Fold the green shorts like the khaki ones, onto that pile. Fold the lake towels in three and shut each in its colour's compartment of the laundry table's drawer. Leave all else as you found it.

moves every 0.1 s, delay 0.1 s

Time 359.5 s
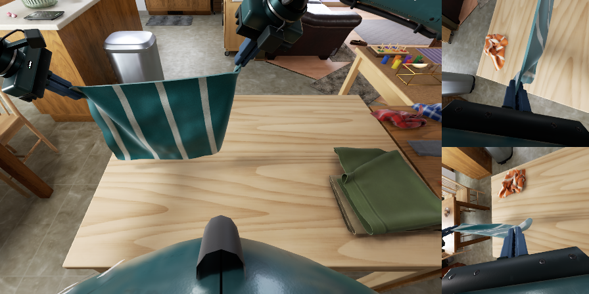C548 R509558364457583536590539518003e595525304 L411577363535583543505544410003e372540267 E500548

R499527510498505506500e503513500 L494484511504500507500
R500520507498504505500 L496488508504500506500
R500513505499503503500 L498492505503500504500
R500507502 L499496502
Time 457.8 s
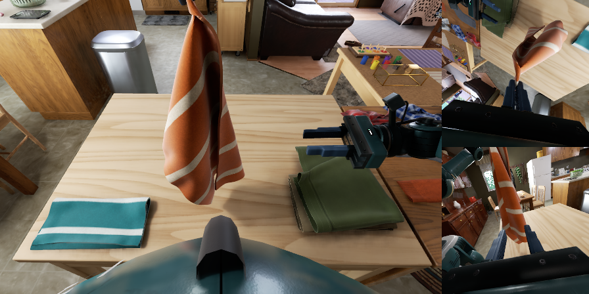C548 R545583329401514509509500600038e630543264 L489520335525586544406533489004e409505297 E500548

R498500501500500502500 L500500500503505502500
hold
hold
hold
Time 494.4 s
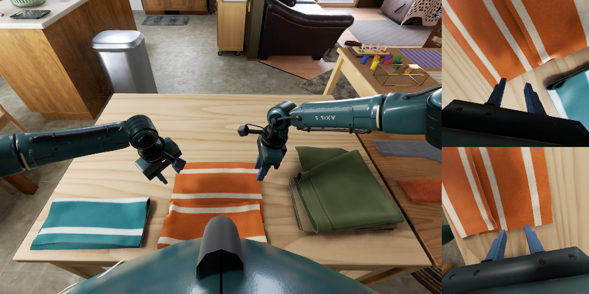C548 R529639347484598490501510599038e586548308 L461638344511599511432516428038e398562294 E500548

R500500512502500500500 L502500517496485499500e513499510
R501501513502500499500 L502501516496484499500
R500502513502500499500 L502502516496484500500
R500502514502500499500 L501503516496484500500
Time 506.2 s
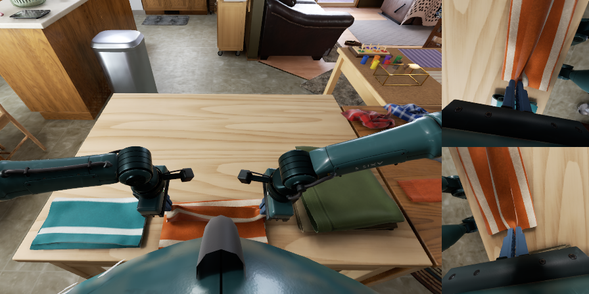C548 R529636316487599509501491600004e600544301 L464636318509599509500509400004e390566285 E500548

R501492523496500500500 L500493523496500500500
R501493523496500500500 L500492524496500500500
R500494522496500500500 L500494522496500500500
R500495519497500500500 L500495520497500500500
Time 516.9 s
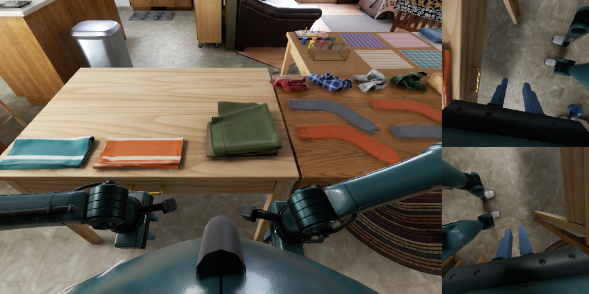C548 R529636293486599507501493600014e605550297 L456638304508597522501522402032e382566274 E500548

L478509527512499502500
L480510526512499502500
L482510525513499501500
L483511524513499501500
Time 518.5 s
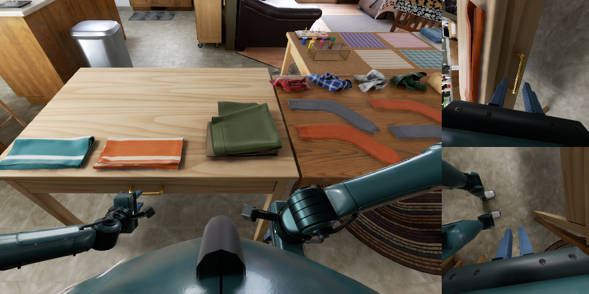C548 R529636293486599507501493600014e605550297 L430667340501562578501578438032e385581264 E500548

L497513505505500501500
hold
hold
L500500500
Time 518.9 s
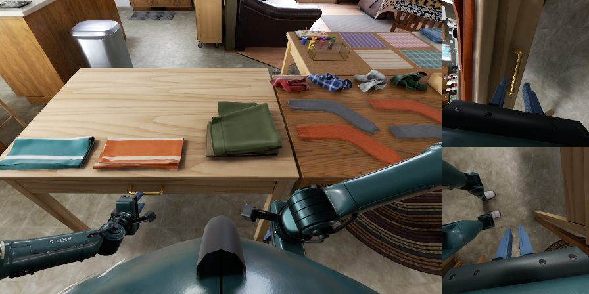C548 R529636293486599507501493600014e605550297 L429672342500558582501582442032e389586263 E500548

hold
hold
L500502503
L500504506
L500506509
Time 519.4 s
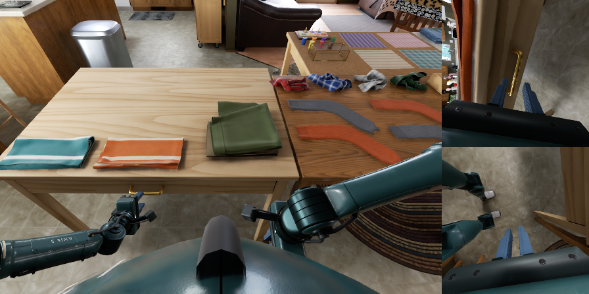C548 R529636293486599507501493600014e605550297 L429672343500558582500582442032e389586264 E500548

L501508511
L501510514
L500511516
L500511515
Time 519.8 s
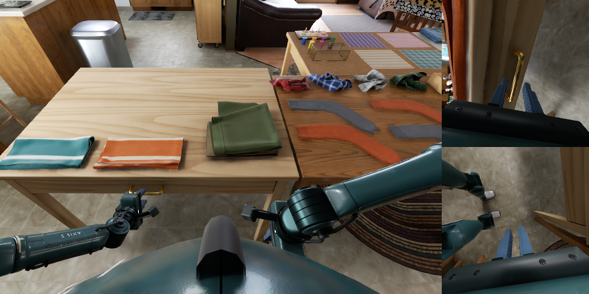C548 R529636293486599507501493600014e605550297 L429676348500558582501582442032e393589266 E500548

L500509512
L500507509
L500504507
L500502504
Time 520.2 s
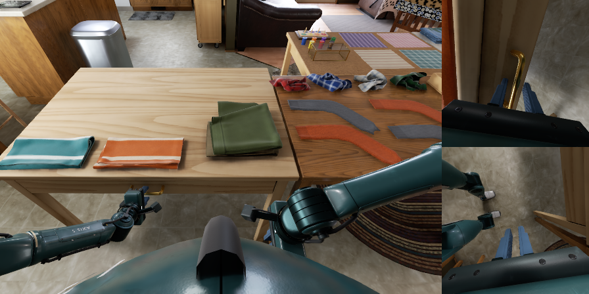C548 R529636293486599507501493600014e605550297 L429680353500558582500582442032e398592268 E500548

hold
hold
L500500500500500499468
hold
hold
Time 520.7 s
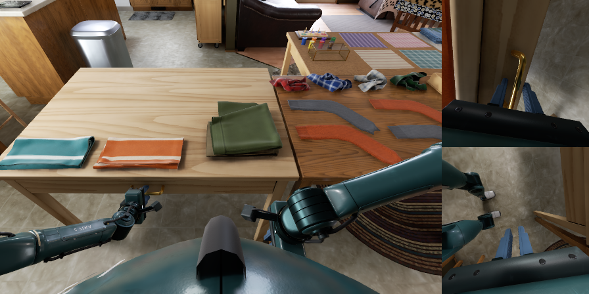C548 R529636293486599507501493600014e605550297 L429680354500558582501582442032e399592269 E500548

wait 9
L500499501
hold
hold
L500498500
L500498497
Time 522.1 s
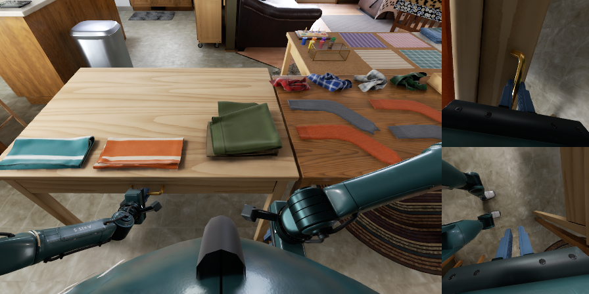C548 R529636293486599507501493600014e605550297 L429680354501558581501581442012e399592269 E500548

L500498492
L500498487
L500498483
L500498480
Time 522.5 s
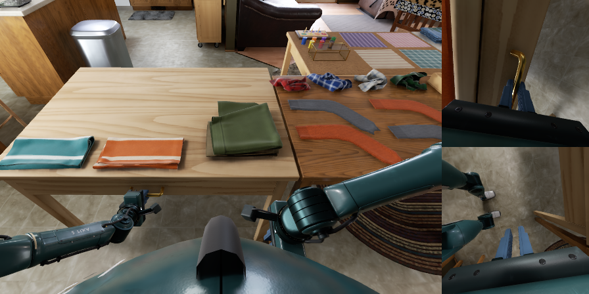C548 R529636293486599507501493600014e605550297 L429680351501558581501581442012e397592267 E500548

L500498479
L500498479
L500498479500500501500
L500499479
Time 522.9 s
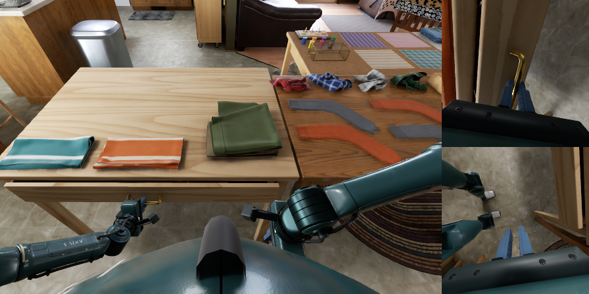C548 R529636293486599507501493600014e605550297 L429680343501558581501581442012e394591263 E500548

L500499480
L500499479
L500499479
L500499479
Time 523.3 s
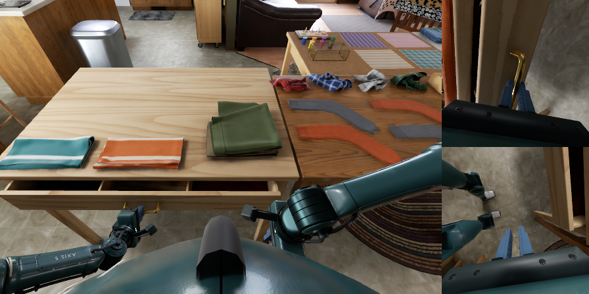C548 R529636293486599507501493600014e605550297 L429680334500558581501581442012e391591258 E500548

L500499479
L500499479
L500499479
L500499479
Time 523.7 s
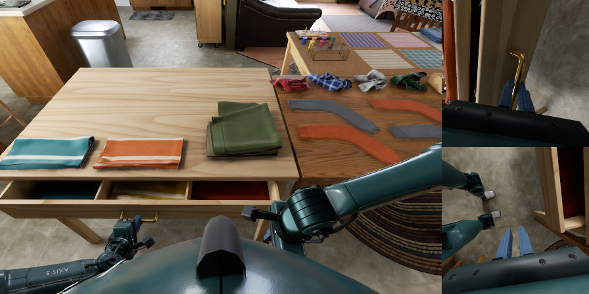C548 R529636293486599507501493600014e605550297 L429680326500558581501581442012e389590254 E500548

L500499479
L500499479
L500499479
L500499479
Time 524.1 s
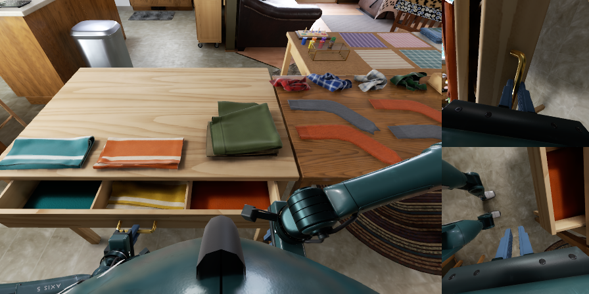C548 R529636293486599507501493600014e605550297 L429680317500558581501581442012e387590250 E500548

L500499479
L500499479
L500499479
L500499479500500501500
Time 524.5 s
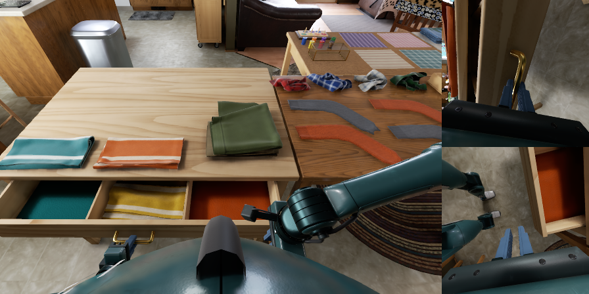C548 R529636293486599507501493600014e605550297 L429680309500558581501581442012e386589246 E500548

L500499479
L500499479
L500499479
L500499479
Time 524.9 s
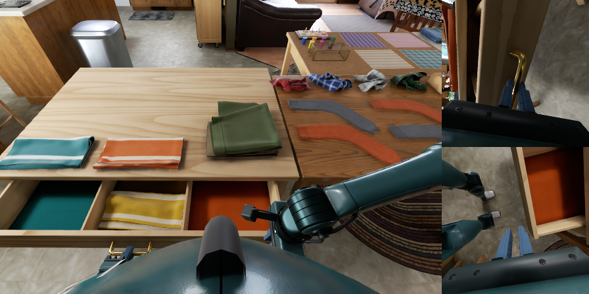C548 R529636293486599507501493600014e605550297 L429680300500558582501582442012e385589243 E500548

L501499480
L501499482
L501499485
L501499489
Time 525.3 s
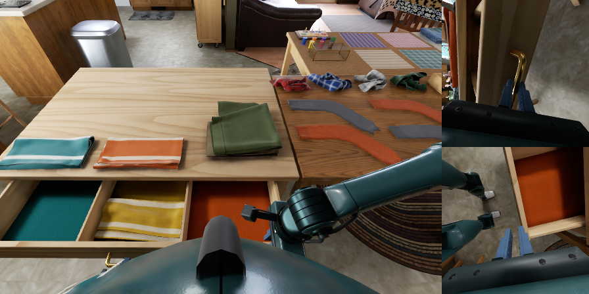C548 R529636293486599507501493600014e605550297 L430680292500558582501582442012e385589239 E500548

L501499493
hold
hold
hold
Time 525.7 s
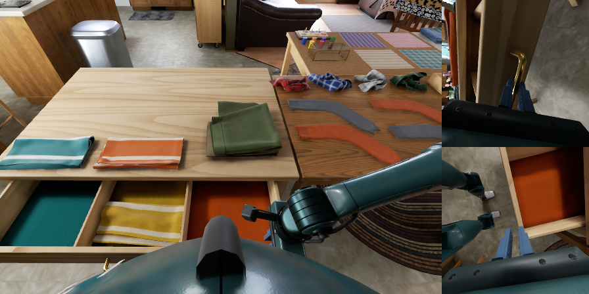C548 R529636293486599507501493600014e605550297 L430680289500558582501582442012e385589238 E500548

L501499499500500501520
hold
hold
hold
hold
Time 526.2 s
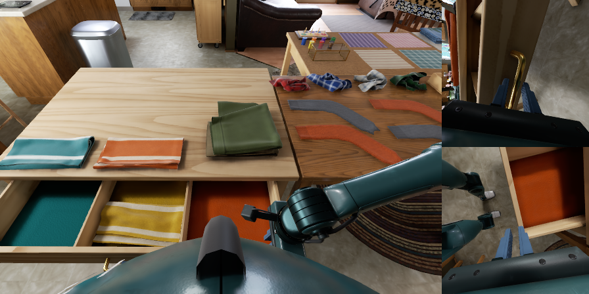C548 R529636293486599507501493600014e605550297 L430680289500558582501582442032e384589238 E500548

hold
L499499499
L499498498
L500497495
L500495493
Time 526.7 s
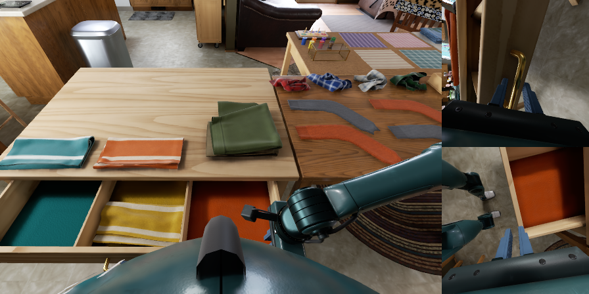C548 R529636293486599507501493600014e605550297 L429679288500558582501582442032e384588238 E500548

L500493491
L500492490
L500492489
L500493490
